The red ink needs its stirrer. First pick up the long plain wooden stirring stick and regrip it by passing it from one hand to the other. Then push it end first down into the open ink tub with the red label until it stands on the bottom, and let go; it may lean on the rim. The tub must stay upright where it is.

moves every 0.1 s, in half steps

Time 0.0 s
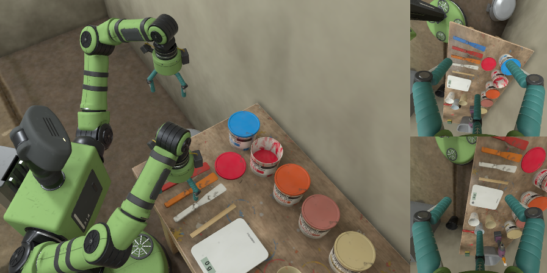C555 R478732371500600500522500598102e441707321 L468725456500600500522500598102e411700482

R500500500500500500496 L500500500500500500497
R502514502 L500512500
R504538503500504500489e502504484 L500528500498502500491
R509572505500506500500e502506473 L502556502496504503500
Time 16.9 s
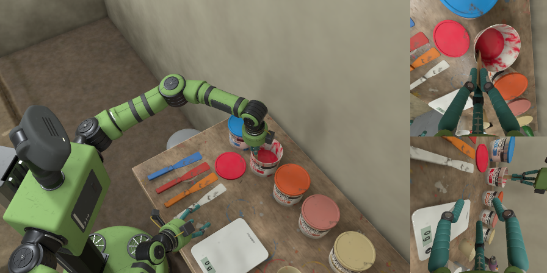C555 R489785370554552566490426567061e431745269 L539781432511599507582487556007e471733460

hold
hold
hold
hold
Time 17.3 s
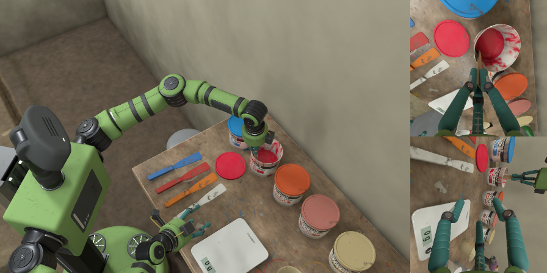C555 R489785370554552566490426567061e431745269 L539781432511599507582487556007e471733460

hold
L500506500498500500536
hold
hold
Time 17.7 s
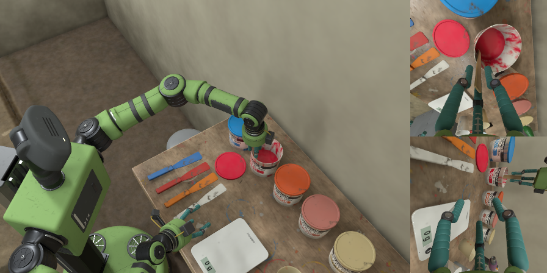C555 R489785370554553566490426567061e431745269 L539782432511599507582487556038e471734460

hold
L500498500
hold
L500494500500500500503
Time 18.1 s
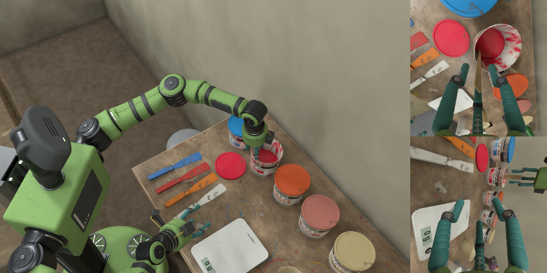C555 R489785370554552566490426567061e431745269 L539781432511599507582487556043e471734460

L498484498
L493462495500500500509
L485430490
L473404479500500500512
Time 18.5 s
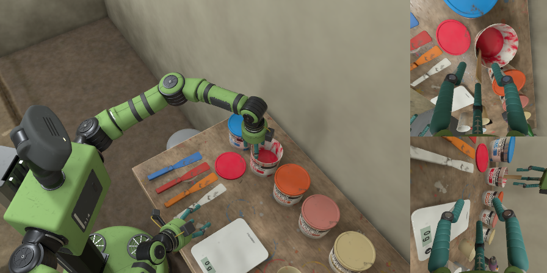C555 R489785370554553566490426567061e431745269 L537775431511599507582488556058e470732460

L451400466
L438414456502500502506e480454501
L440438460
L456462470
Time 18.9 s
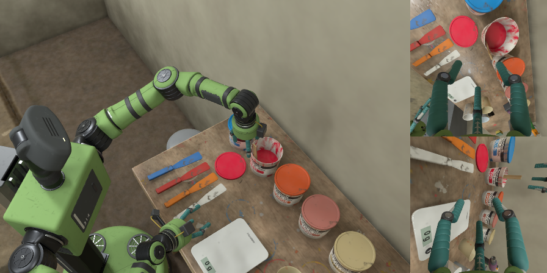C555 R489785370554552566490426567061e431745269 L528761425511599507582487556071e468725459

L474482483
L489494491
hold
hold
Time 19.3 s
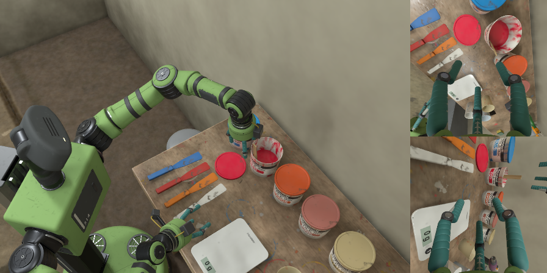C555 R489785370554553566490426567061e431745269 L526760424510599507582487556071e467723460

hold
hold
hold
hold
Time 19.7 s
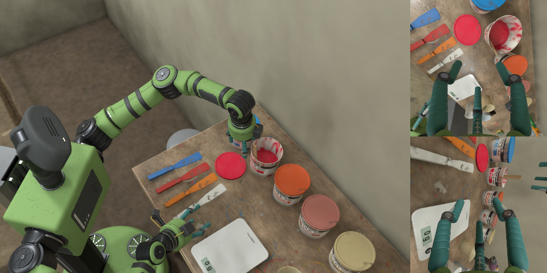C555 R489785370554552566490426567061e431745269 L526760424510599507582488556071e467723460

hold
hold
hold
hold
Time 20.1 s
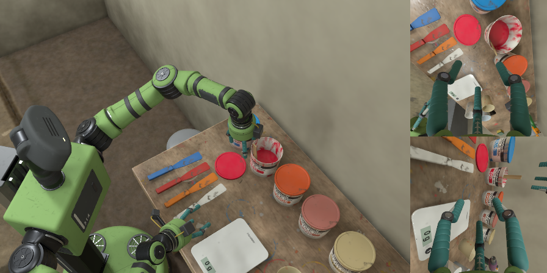C555 R489785370554552566490426567061e431745269 L526760424510599507582488556071e467723460

hold
hold
hold
hold
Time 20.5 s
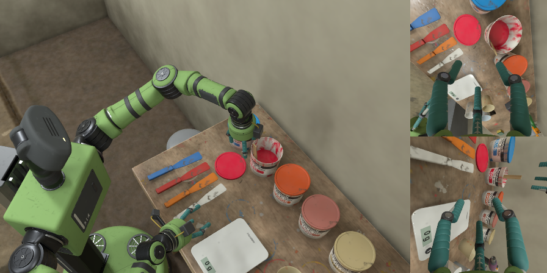C555 R489785370554552566490426567061e431745269 L526760424510599507582488556071e467723460

done
